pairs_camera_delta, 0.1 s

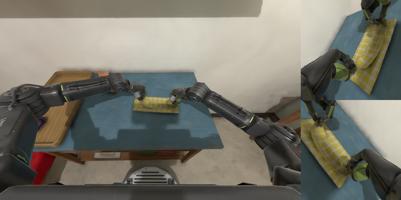R 148 16 663, 0 62 78, -31 -74 59, 0, tips 16 41 123, 24 53 125, 7 52 124, -11 43 56, -22 42 51. L -63 -11 681, 0 62 78, -66 59 -47, 0, tips 16 -42 123, 24 -55 125, 6 -55 124, -10 -43 56, -22 -42 51. Base. Head 0 51. Camera 1330, 0 -62 -78

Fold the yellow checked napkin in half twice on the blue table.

R: position x=+0 y=-2 z=-8 rotation rx=-2.4 ry=+0.0 rz=+0.0 thumb thumb_x=+0 thumb_y=+12 thumb_z=-5 index index_x=-2 index_y=-6 index_z=-3 middle middle_x=-1 middle_y=-5 middle_z=-3 ring ring_x=+0 ring_y=+0 ring_z=+0 little little_x=+0 little_y=+0 little_z=+0 | L: position x=-2 y=-5 z=-11 rotation rx=-2.4 ry=+0.0 rz=+0.0 grip=+1 thumb thumb_x=+0 thumb_y=-9 thumb_z=-3 index index_x=-1 index_y=+4 index_z=-1 middle middle_x=+0 middle_y=+3 middle_z=-1 ring ring_x=+0 ring_y=+0 ring_z=+0 little little_x=+1 little_y=+1 little_z=+1 | base forward=+0 left=+0 turn_left=+0.0 | head pan=+0.0 tilt=-0.1
